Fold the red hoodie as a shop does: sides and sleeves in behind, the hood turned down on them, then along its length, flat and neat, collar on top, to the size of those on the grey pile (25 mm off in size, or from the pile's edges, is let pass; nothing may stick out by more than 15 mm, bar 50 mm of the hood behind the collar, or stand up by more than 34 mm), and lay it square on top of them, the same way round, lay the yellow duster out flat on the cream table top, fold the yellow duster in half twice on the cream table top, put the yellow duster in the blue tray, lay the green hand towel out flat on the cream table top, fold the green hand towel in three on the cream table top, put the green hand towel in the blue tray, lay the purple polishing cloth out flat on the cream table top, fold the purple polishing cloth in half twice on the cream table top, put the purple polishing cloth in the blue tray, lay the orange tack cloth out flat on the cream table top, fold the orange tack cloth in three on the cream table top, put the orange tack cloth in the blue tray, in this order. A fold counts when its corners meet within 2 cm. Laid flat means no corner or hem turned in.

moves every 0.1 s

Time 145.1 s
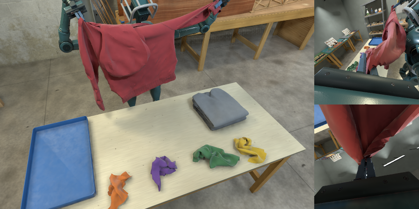C544 R399603519553534423585476548004e345655554 L598607593438526426441548565005e597660644

R500510500e499510503 L500511501e500510499
R500515500e500516500 L500516501e500516498
R500520500e500520500 L500521500e500520500
R499524500e499524502 L500526500e499523503
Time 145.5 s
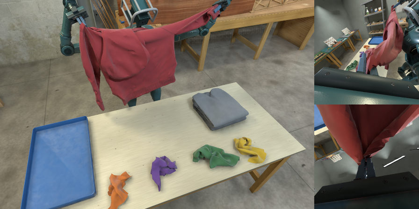C544 R399611519553534423585476548004e345662555 L598616593438526426441548565005e597667644

R499526500e498526502 L499527501e499525505
R499525500e499525501 L500525501e499524503
R499522499e500522500 L500523500e500521500
R499519499e501520499 L500521500e500520498
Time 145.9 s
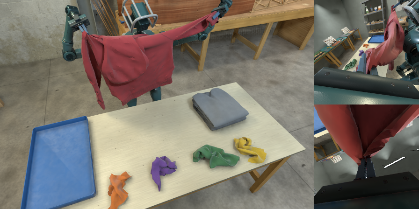C544 R399622519553534423585476548004e344673556 L598627594438526426441548565005e597678646

R499521500e500521500 L500522500e500521499
R500521500e500522500 L500522500e500521499
R499520500e500521499 L500522501e500521499
R499521499e500522500 L500523500e500522500
